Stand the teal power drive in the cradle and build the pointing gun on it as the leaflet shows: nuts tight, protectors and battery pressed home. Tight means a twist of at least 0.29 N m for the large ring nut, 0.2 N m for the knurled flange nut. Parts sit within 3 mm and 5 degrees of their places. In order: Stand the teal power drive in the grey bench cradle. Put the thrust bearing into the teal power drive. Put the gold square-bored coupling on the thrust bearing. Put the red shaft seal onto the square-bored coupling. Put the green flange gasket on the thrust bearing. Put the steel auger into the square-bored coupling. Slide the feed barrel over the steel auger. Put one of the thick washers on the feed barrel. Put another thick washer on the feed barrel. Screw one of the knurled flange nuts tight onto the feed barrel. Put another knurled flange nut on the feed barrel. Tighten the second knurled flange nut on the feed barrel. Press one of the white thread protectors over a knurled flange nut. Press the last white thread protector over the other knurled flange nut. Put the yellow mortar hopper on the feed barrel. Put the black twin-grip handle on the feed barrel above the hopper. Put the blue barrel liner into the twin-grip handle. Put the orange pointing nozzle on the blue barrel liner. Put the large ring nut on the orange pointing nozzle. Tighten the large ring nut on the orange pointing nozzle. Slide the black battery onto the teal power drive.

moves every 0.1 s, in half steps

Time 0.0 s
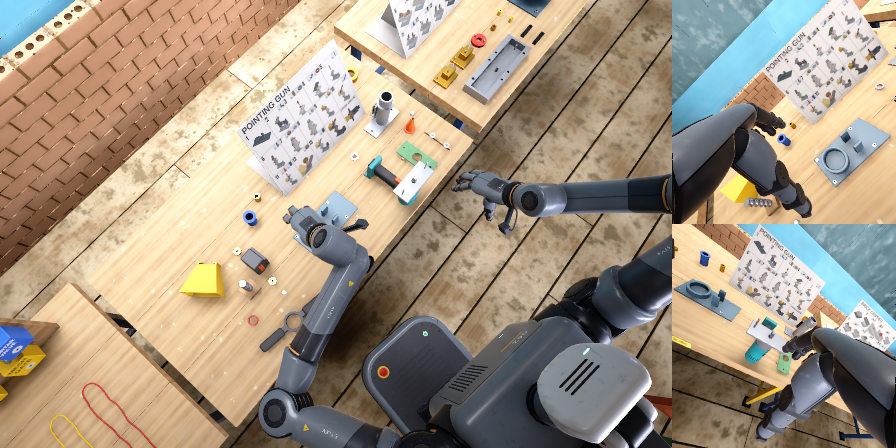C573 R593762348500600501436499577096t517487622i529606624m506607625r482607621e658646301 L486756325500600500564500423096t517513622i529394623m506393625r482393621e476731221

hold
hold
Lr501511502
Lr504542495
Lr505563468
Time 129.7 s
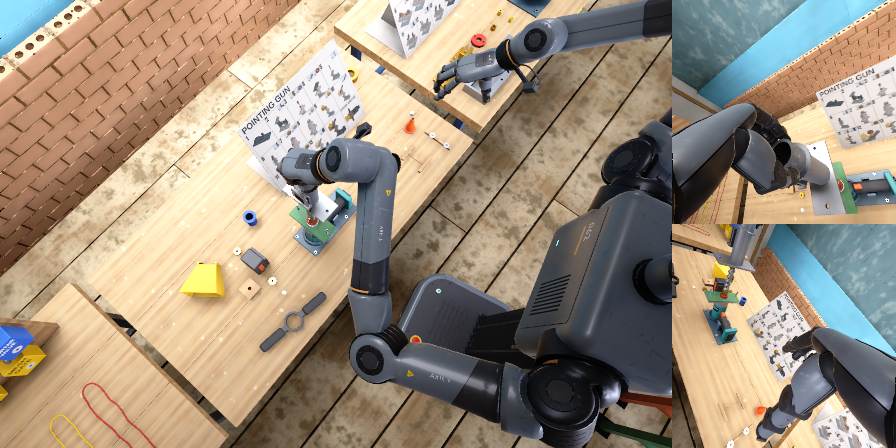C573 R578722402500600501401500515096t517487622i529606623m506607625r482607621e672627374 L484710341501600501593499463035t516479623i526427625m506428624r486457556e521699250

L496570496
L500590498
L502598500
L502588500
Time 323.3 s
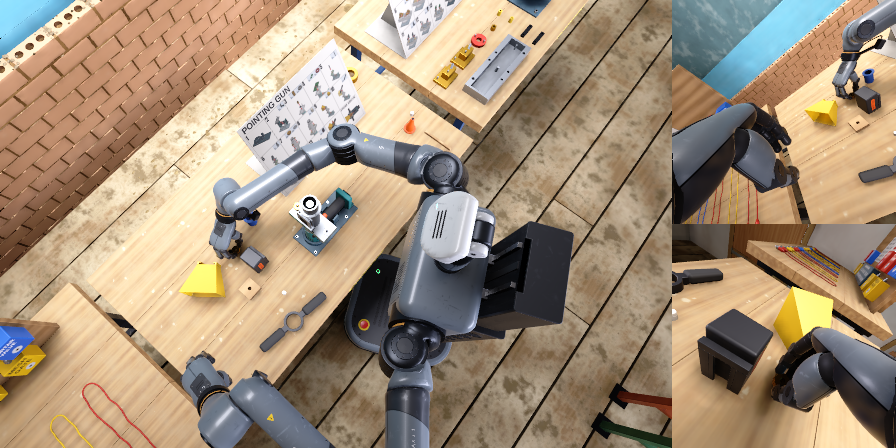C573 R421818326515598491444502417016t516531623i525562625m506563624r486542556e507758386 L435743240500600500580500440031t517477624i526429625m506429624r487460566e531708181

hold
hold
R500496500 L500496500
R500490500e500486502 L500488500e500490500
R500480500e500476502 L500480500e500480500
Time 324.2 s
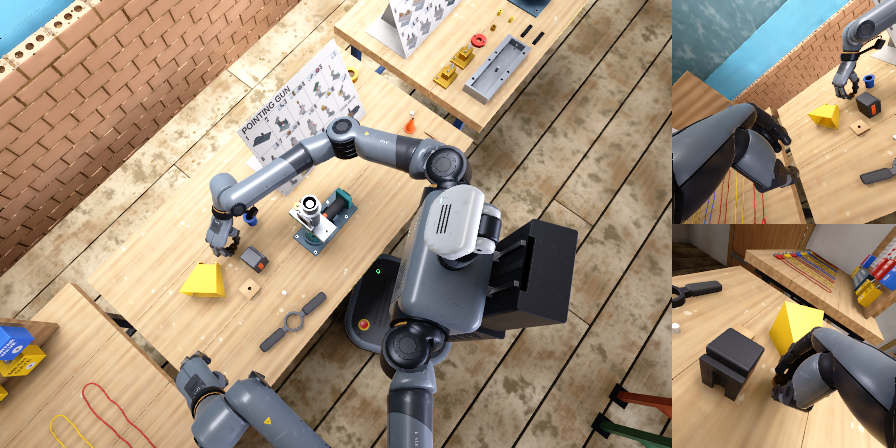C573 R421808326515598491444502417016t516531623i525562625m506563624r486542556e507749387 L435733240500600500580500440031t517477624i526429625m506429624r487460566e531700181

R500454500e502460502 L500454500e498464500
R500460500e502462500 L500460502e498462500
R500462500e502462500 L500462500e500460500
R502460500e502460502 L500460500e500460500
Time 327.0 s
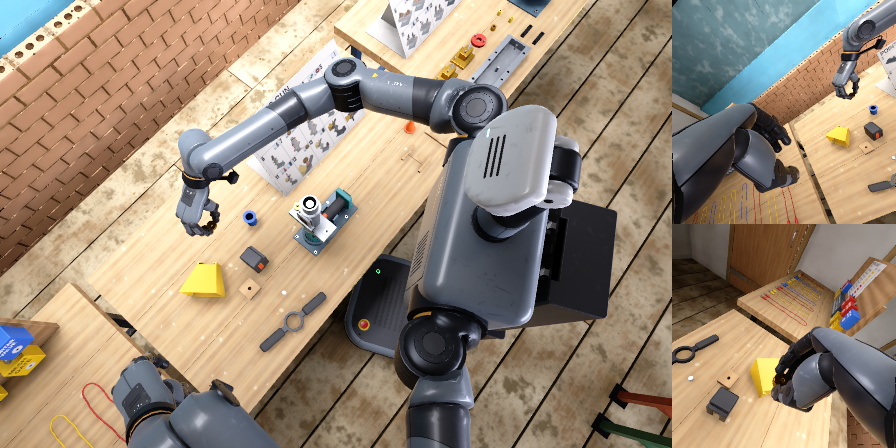C573 R421750326515598491444502417016t516531623i525562625m506563624r486542556e507692387 L435675240500600500580500440031t517477624i526429625m506429624r487460566e531643181

R500462500e500462500 L500462500e500464500
R500464500e500464500 L500464500e500464500
R500464500e500464500 L502466500e500464500
R500464500e500464500 L502464500e500464500
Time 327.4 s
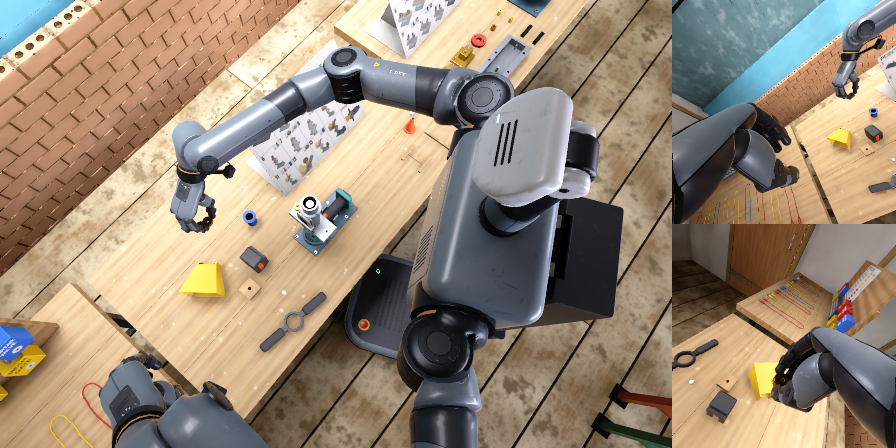C573 R421742326515598491444502417016t516531623i525562625m506563624r486542556e507684387 L435667240500600500580500440031t517477624i526429625m506429624r487460566e531635181

R500466500e502466500 L500466500e500464500
R500472500e502468498 L500472500e500464500
R500480500e502474498 L500480500e502470498
R502490500e502484500 L500488500e502484500
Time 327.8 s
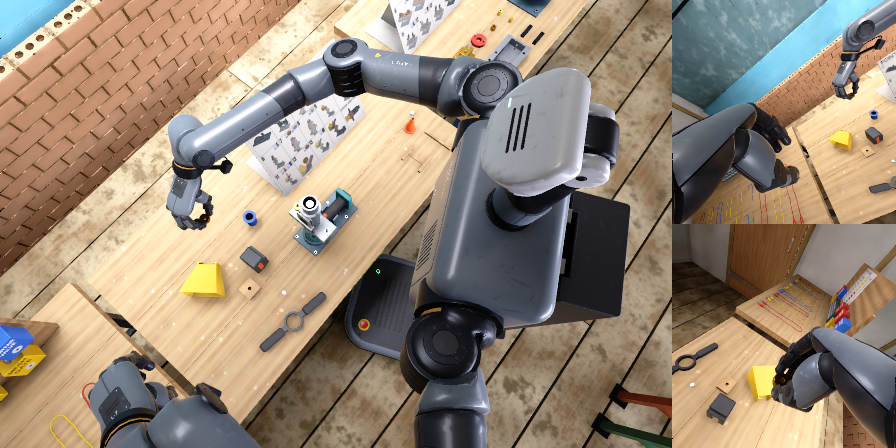C573 R421737326515598491444502417016t516531623i525562625m506563624r486542556e507677386 L435662240500600500580500440031t517477624i526429625m506429624r487460566e531627181

hold
hold
hold
hold
R506498500500496500500
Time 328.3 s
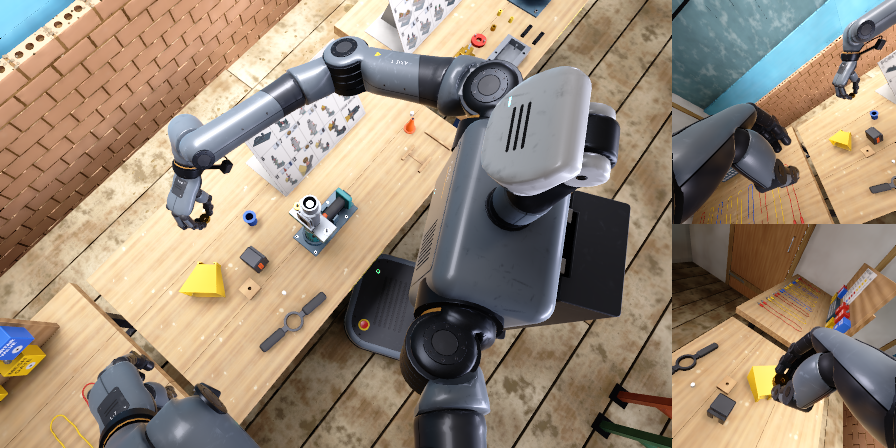C573 R421737326515598491444502417016t516531623i525562625m506563624r486542556e507676387 L435662240500600500580500440031t517477624i526429625m506429624r487460566e531627181

R512498500498488500500
R522500500498478500500
R530504502500470500500
R534504502500464500500
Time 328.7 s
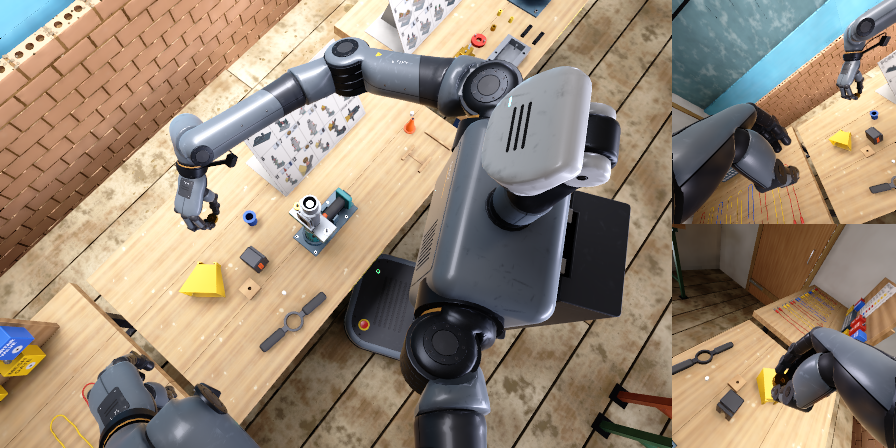C573 R427737326517598494460501408016t516531623i525562625m506563624r486542556e507677387 L435662240500600500580500440031t517477624i526429625m506429624r487460566e531627181

R536502502500462500500
R538502502500464500500
R538504500500464498500
R538504502500462498500
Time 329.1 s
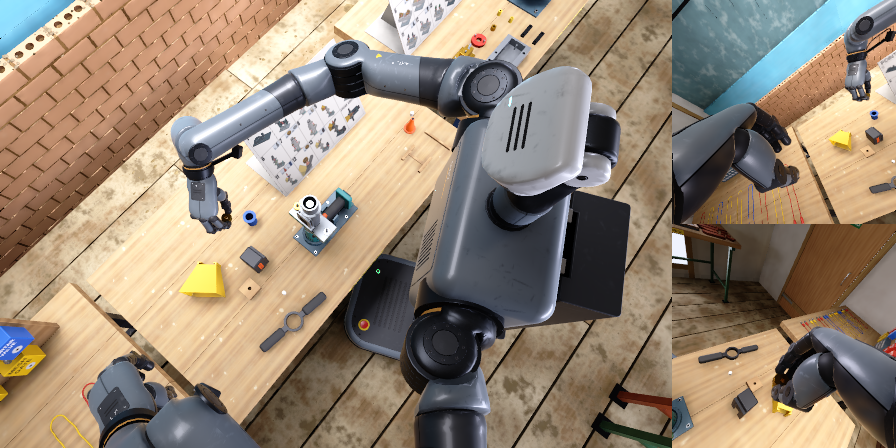C573 R435738327518598498487501401016t516531623i525562625m506563624r486542556e507678386 L435662240500600500580500440031t517477624i526429625m506429624r487460566e531627181

R538502502500462500500
R538504500500462500500
R538504500500462498500e496494494
R538502500500462498500
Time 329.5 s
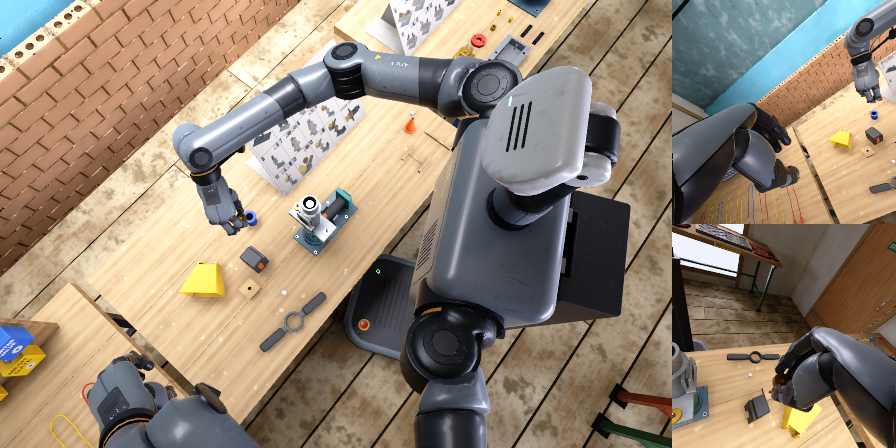C573 R443739328518598503516501401016t516531623i525562625m506563624r486542556e507678386 L435662240500600500580500440031t517477624i526429625m506429624r487460566e531627181

R538502502500464500500
R538504500500464500500
R538504502502462498500
R538504500500462498500
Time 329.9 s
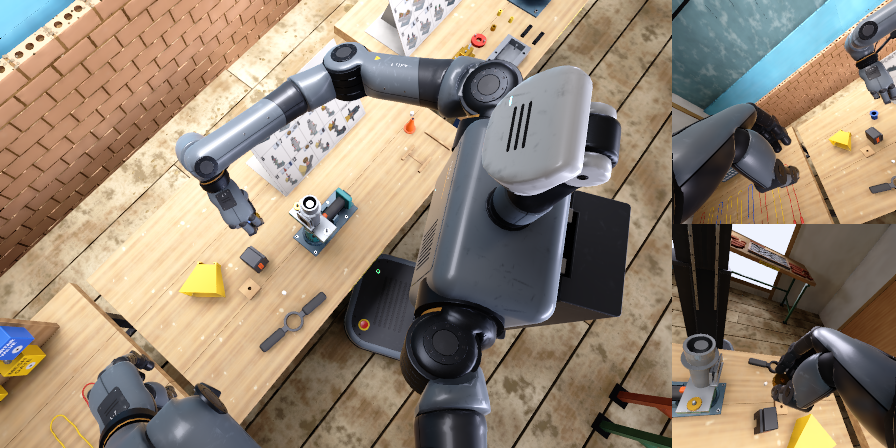C573 R452740328516598509544501410016t516531623i525562625m506563624r486542556e507678385 L435662240500600500580500440031t517477624i526429625m506429624r487460566e531627181

R538504500500464500500
R538504502500464500500
R538502504500462500500
R540502502500462498500e498494500
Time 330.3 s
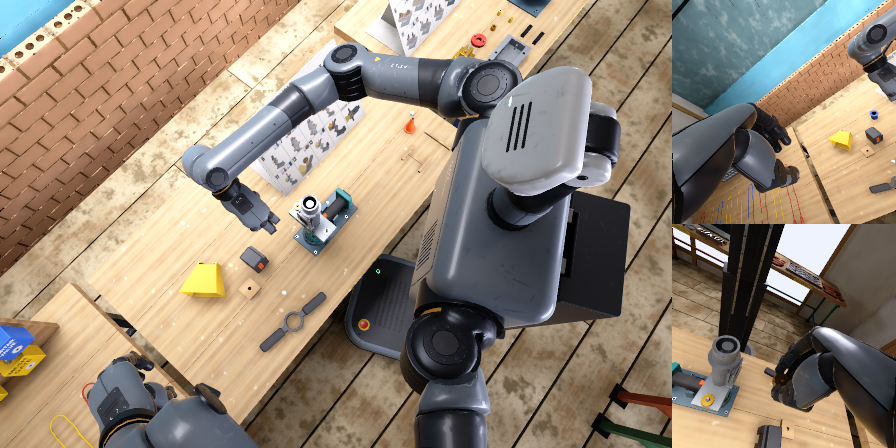C573 R460741329513598512567500426016t516531623i525562625m506563624r486542556e507679385 L435662240500600500580500440031t517477624i526429625m506429624r487460566e531627181

R538504500502464498500
R538504500502464500500
R538504502500462500500
R538502502500462498500
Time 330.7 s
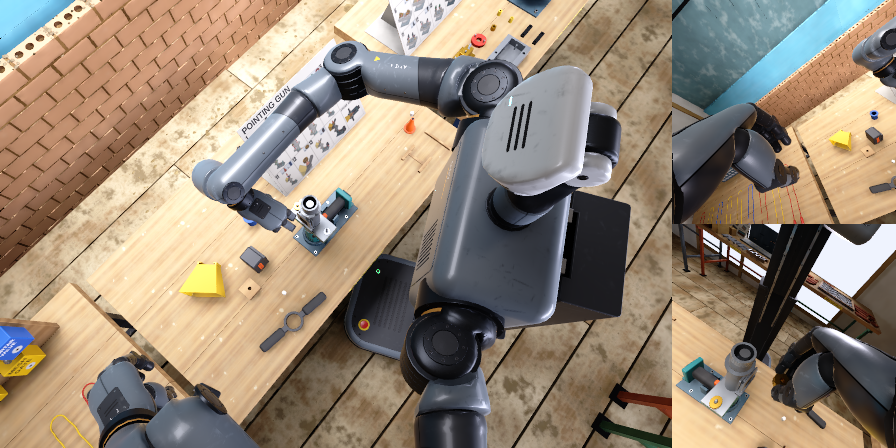C573 R468742329509598516585500448016t516531623i525562625m506563624r486542556e507679386 L435662240500600500580500440031t517477624i526429625m506429624r487460566e531626181

R540502502500462498500
R540504502500462500500e498488506
R538504502500464500500e492474506
R538504502500464500500e490470504
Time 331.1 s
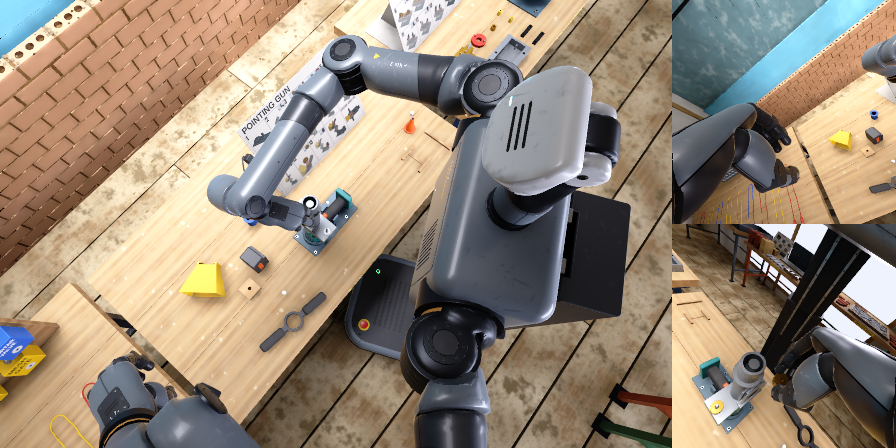C573 R476742330504598518597500474016t516531623i525562625m506563624r486542556e507676387 L435662240500600500580500440031t517477624i526429625m506429624r487460566e531627181

R540504500500464498500e490468502
R540502502500462498500e492476500
R538502502500462500500e496486500
R538504500500464500500e492478496
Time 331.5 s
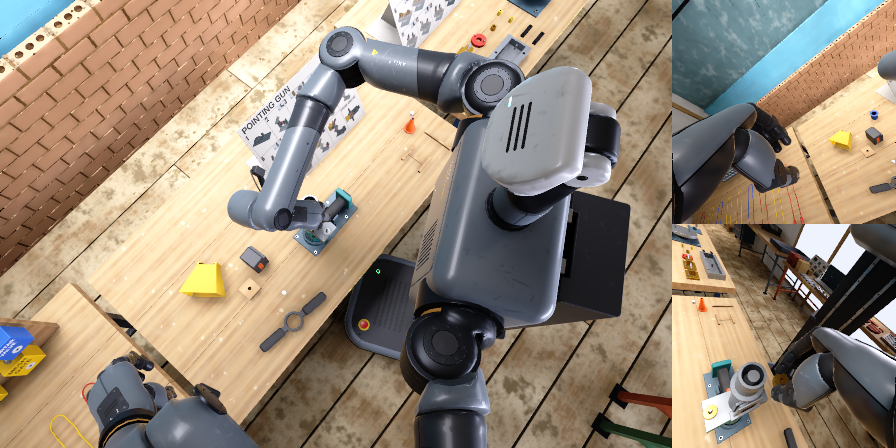C573 R485743331500598519600500503016t516531623i525562625m506563624r486542556e506671388 L435662240500600500580500440031t517477624i526429625m506429624r487460566e531627181

R538506502500464500500e490474494
R534512502500462500500e494488494
R528520502500462498500e496504492
R524530500500464498500e496510488
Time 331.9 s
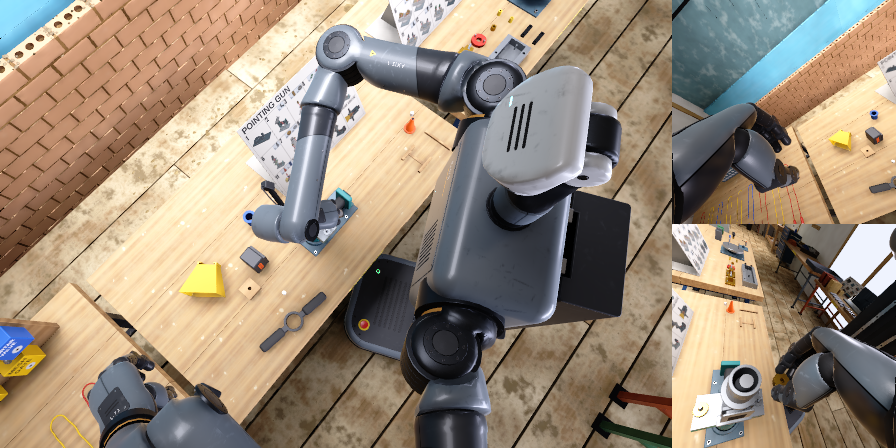C573 R492747331495598518595499531016t516531623i525562625m506563624r486542556e504668386 L435662240500600500580500440031t517477624i526429625m506429624r487460566e531626181

R518538502500464500500
R512550502500462500500
R508558500500462500500
R504560500500466500500
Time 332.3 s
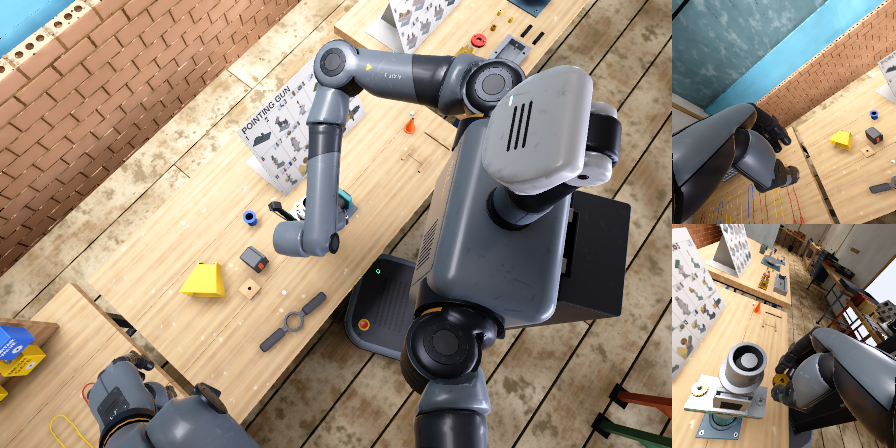C573 R494759331491598516582499557016t516531623i525562625m506563624r486542556e503672382 L435662240500600500580500440031t517477624i526429625m506429624r487460566e531626181

R502560500500468502500
R502554500500472502500
R502544500500478500500
R502536502500488500500t503511497m500496499
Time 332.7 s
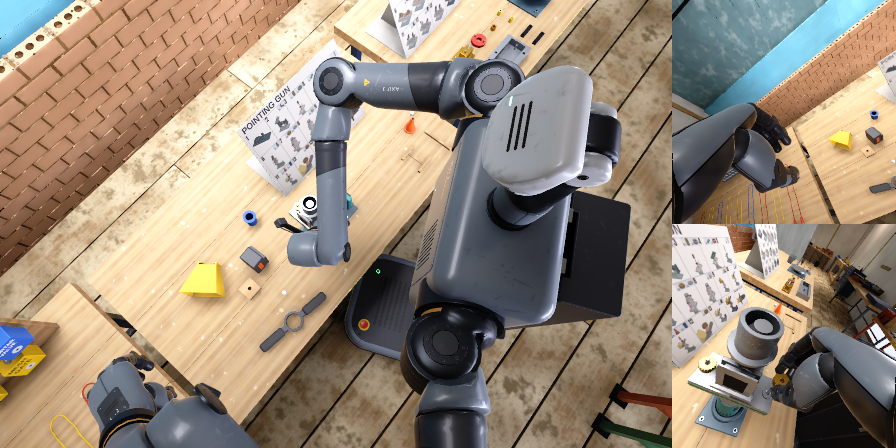C573 R494770332488598514570498571016t516531623i525562625m506563624r486542556e503678377 L435662240500600500580500440031t517477624i526429625m506429624r487460566e531626181

R500528502
R500516500500498500500
hold
hold
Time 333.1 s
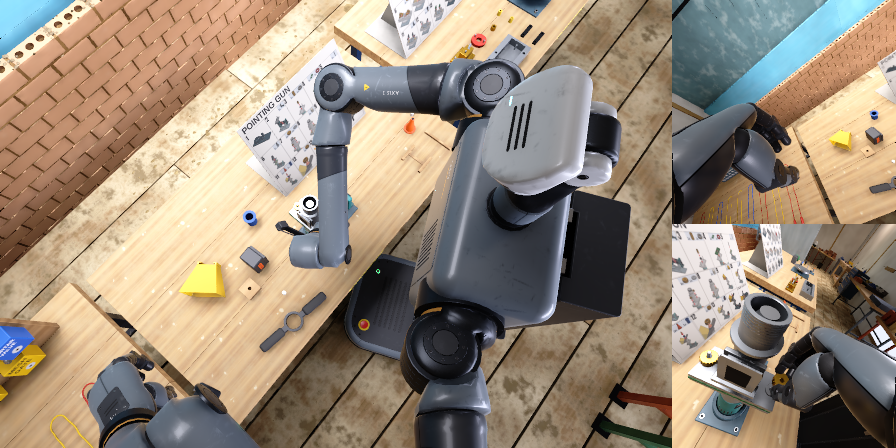C573 R493773332487598514569498572015t518531624i525562625m506563624r486542556e503680376 L435662240500600500580500440031t517477624i526429625m506429624r487460566e531626181

R500498500498500502500
hold
hold
hold
R500504502502500500500
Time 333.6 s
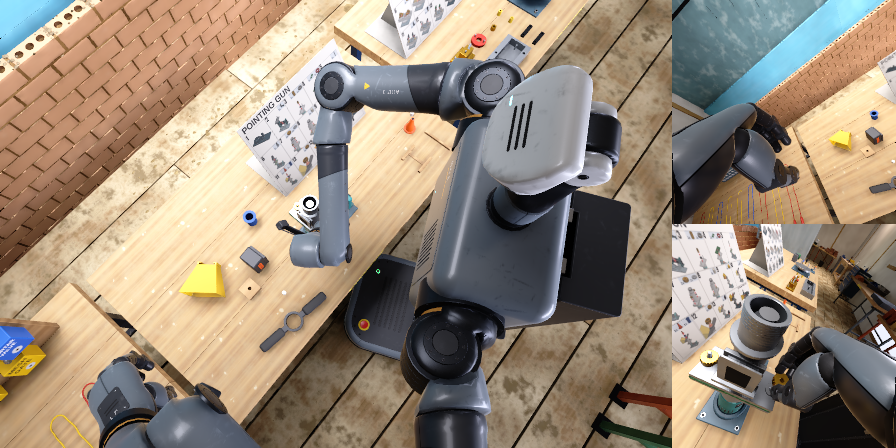C573 R493773332487598513569500572015t518531624i525562625m506563624r486542556e503679376 L435662240500600500580500440031t517477624i526429625m506429624r487460566e531626181

R502508502
R502510502t501511497m500497499
R500510502
R500510500
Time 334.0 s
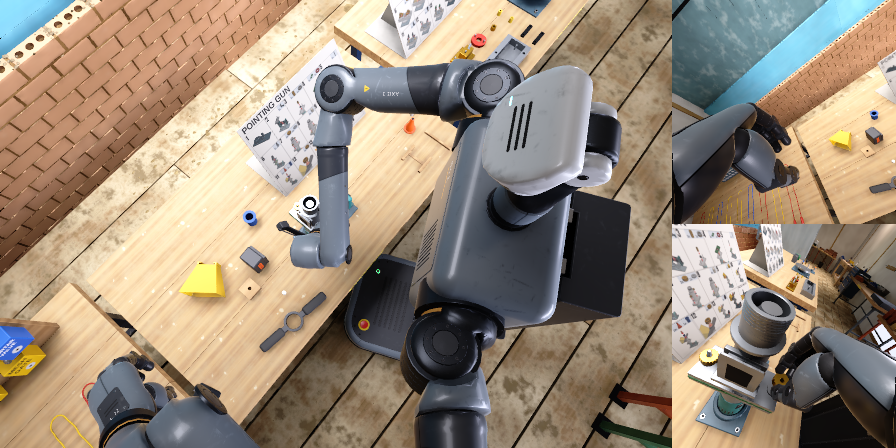C573 R493775332487598514569499572015t517531623i525562625m506563624r486542556e504681375 L435662240500600500580500440031t517477624i526429625m506429624r487460566e531626181

R500510500
R500510500
R500510500
R502510500
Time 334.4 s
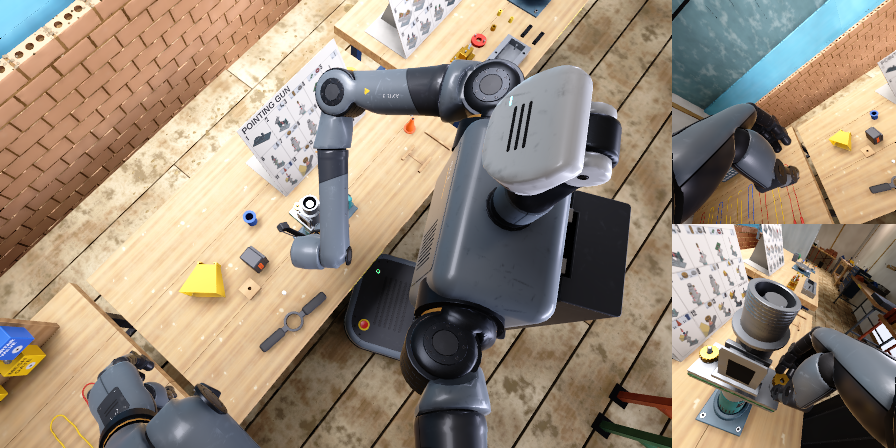C573 R493777332487598514569499572015t517531623i525562625m506563624r486542556e504682375 L435662240500600500580500440031t517477624i526429625m506429624r487460566e531626181

R502510500
R500508500
R500508500
R500510500
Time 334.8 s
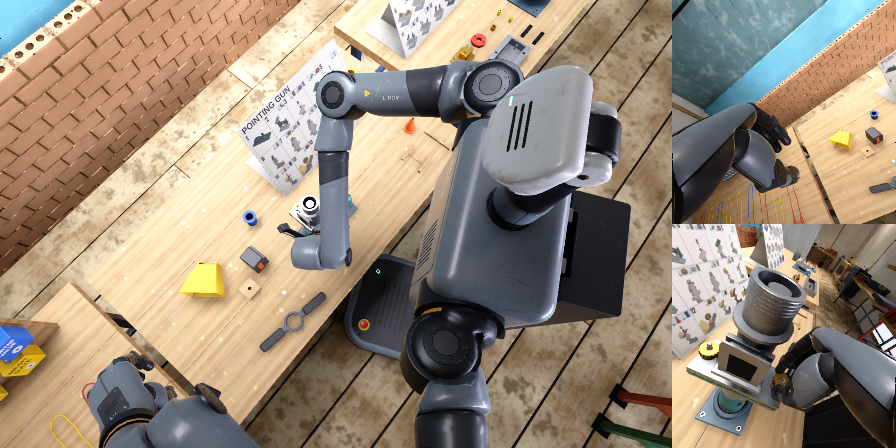C573 R493779332487598514569499572016t517531624i525562625m506563624r486542556e504683374 L435662240500600500580500440031t517477624i526429625m506429624r487460566e531626181

R502508500
R500498500
hold
hold
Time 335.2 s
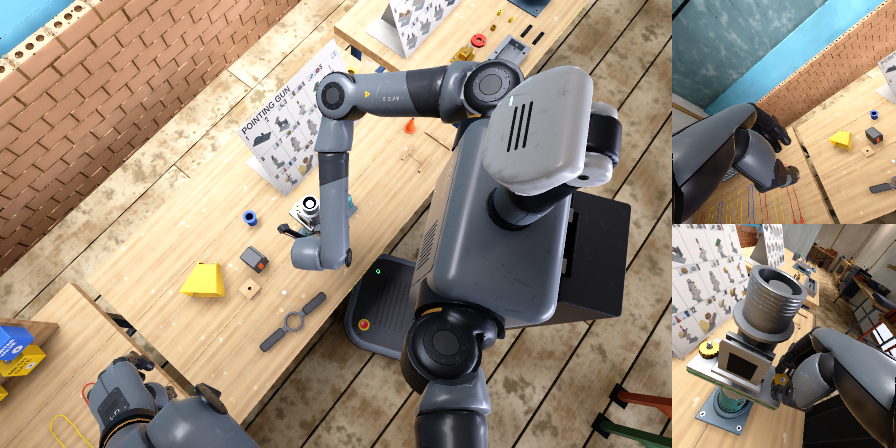C573 R493779332487598514569499572015t517531623i525562625m506563624r486542556e504683374 L435662240500600500580500440031t517477624i526429625m506429624r487460566e531626181

hold
Rt500510497
hold
R500500500500514500500t501512497i499492498m500495498
R500500500500556500500r500501500
